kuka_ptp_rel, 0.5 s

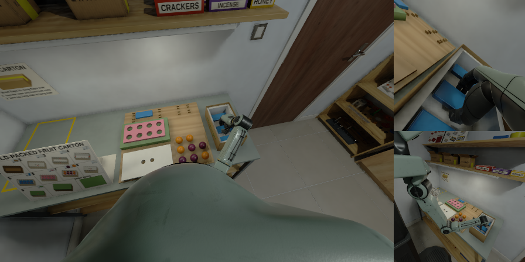R joints 42 17 93 25 -82 -42, 569 -308 39, 2 -1 -100, 100 4 2, 51, tips 20 22 149, 30 92 150, 8 92 150, -13 52 68. Torso joints 626. Base. Head -12 57. Camera 98 -14 812, 53 -11 -84, -20 -98 0

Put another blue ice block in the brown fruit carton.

GRIP(62.7)
SET_thumb({thumb_x 0.0, thumb_y -16.0, thumb_z 1.4})
SET_index({index_x 0.3, index_y 10.7, index_z 0.5})
SET_middle({middle_x 0.4, middle_y 11.2, middle_z 1.5})
SET_ring({ring_x 0.0, ring_y -0.5, ring_z 2.1})
